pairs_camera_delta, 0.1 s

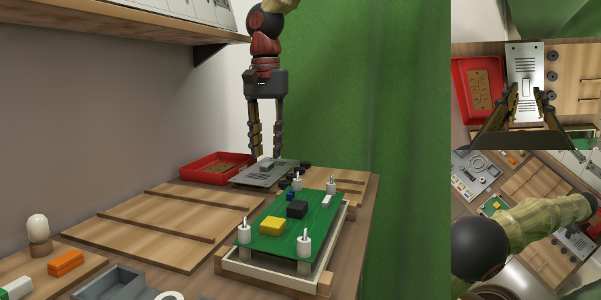R 96 -3 747, 4 98 22, 88 7 -47, 35. Camera 1056, -3 -97 -22

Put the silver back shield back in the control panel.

position x=+1 y=+3 z=-1 rotation rx=+0.4 ry=-0.1 rz=+0.2
